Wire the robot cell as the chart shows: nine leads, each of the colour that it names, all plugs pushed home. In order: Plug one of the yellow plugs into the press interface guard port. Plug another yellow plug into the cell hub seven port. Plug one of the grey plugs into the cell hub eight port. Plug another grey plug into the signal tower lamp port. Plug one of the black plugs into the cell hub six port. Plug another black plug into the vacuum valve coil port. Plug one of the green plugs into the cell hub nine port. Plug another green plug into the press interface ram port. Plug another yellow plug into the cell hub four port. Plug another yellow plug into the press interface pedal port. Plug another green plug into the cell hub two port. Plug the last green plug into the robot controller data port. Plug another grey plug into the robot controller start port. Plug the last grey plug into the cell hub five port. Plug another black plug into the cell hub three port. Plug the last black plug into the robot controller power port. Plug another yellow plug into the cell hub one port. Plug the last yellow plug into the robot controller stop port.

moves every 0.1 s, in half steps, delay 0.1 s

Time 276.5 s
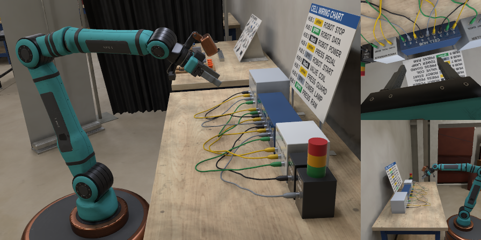C522 R526591566579562499502499600080

hold
R498498502
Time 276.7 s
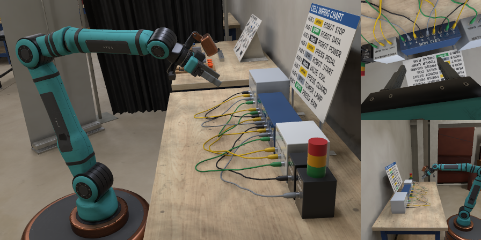C522 R526591566579562499502499600080

hold
hold
hold
hold
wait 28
done
